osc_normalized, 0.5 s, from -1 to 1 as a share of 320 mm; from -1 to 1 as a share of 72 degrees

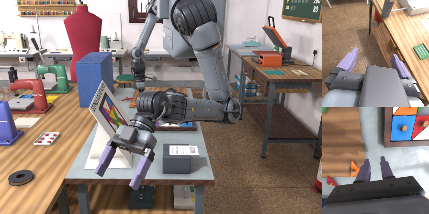R 148 -545 908, -7 1 -100, 4 100 0, 30. L 306 563 1095, 49 59 -64, 77 -64 0, 94. Base. Camera 293 1172 1489, -14 -93 -34, -99 15 0

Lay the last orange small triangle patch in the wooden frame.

[0.104, -0.261, -0.044, -0.002, -0.048, 0.002, 0.37, 0.000, 0.000, 0.000, 0.000, 0.000, 0.000, -1.00, 0.000, 0.000, 0.000]
